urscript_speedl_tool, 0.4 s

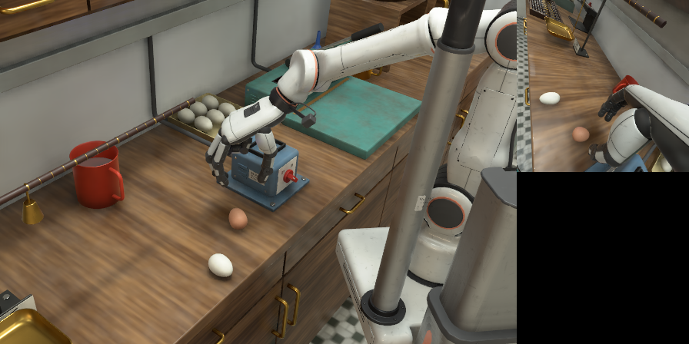R 8 767 1042, 1 100 0, -100 1 -8, 65, tips 22 24 177, 34 110 178, 9 110 178, -14 57 94, -30 56 85. Camera 1756, 3 59 81, 100 -6 0

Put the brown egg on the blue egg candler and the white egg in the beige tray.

speedl(in_tool([0.019, 0.009, 0.080, 0.00, 0.00, -0.43]), a=5)
rq_move(132)
set_thumb([0.000, 0.000, 0.000])
set_index([0.000, 0.000, 0.000])
set_middle([0.000, 0.000, 0.000])
set_ring([0.000, 0.000, 0.000])
set_little([0.000, 0.000, 0.000])
